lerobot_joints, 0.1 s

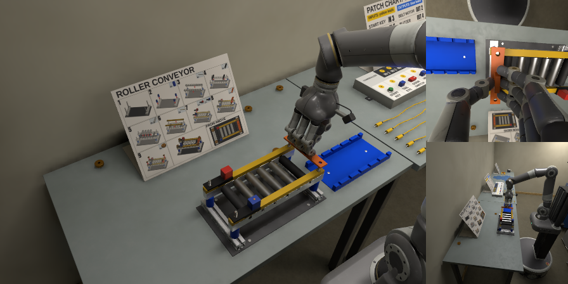R joints 22 2 8 117 -15 76 -130, 458 -71 974, -2 11 -99, -3 99 11, 7, tips 0 -16 176, 30 8 177, 0 15 179, -30 12 177. Torso joints 630. Base. Camera -20 523 1635, 64 -38 -67, -52 -85 -1
{"j1.pos": 21.7, "j2.pos": 1.6, "j3.pos": 7.5, "j4.pos": 116.8, "j5.pos": -14.7, "j6.pos": 75.8, "j7.pos": -130.4, "grip.pos": 5, "thumb_x.pos": 0.0, "thumb_y.pos": -15.9, "thumb_z.pos": 175.7, "index_x.pos": 30.3, "index_y.pos": 8.1, "index_z.pos": 177.2, "middle_x.pos": 0.0, "middle_y.pos": 14.6, "middle_z.pos": 178.9, "ring_x.pos": -30.3, "ring_y.pos": 11.5, "ring_z.pos": 176.7, "t1.pos": 630.2, "forward.pos": 0.0, "left.pos": 0.0, "turn_left.pos": 0.0}

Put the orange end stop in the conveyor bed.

{"j1.pos": 21.3, "j2.pos": 1.7, "j3.pos": 7.9, "j4.pos": 116.6, "j5.pos": -15.9, "j6.pos": 76.0, "j7.pos": -129.7, "grip.pos": 0, "thumb_x.pos": 0.0, "thumb_y.pos": -10.6, "thumb_z.pos": 173.6, "index_x.pos": 30.3, "index_y.pos": 8.0, "index_z.pos": 177.3, "middle_x.pos": 0.0, "middle_y.pos": 4.9, "middle_z.pos": 175.0, "ring_x.pos": -30.3, "ring_y.pos": 11.4, "ring_z.pos": 176.5, "t1.pos": 630.3, "forward.pos": 0.0, "left.pos": 0.0, "turn_left.pos": 0.0}
